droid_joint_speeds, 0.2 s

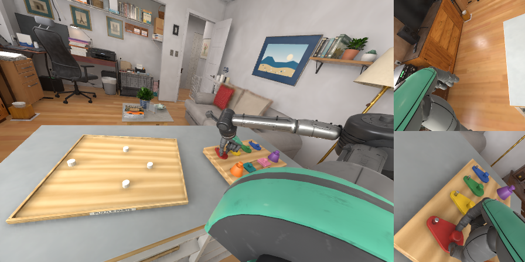R joints 67 122 -66 121 67 -86 116, 298 -608 56, 1 0 -100, -29 -96 0, 13, tips 15 27 124, 15 66 125, 7 45 63, -10 43 56, -22 42 51. L joints 126 55 -53 109 89 -116 51, 447 220 385, 0 0 -100, -100 0 0, 96, tips 15 12 123, 21 -106 124, 4 -106 125, -13 -107 122, -28 -104 102. Torso joints 150. Base. Head -55 20. Camera 179 -76 414, 43 -77 -47, -79 -57 21

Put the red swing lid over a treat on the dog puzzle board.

[0.05, 0.07, 0.15, 0.01, 0.11, -0.13, -0.12, 0.86, 0.000, 0.000, 0.000, 0.000, 0.000, 0.000, 0.000, 0.000, 0.000, 0.000, 0.000, 0.000, 0.000, 0.000, 0.000, 0.00, 0.01, 0.00, 0.00, 0.00, 0.00, 0.00, 0.00, 0.000, 0.000, 0.000, 0.000, 0.000, 0.000, 0.000, 0.000, 0.000, 0.000, 0.000, 0.000, 0.000, 0.000, 0.000, 0.000, 0.000, 0.000, 0.00, 0.00, 0.00]
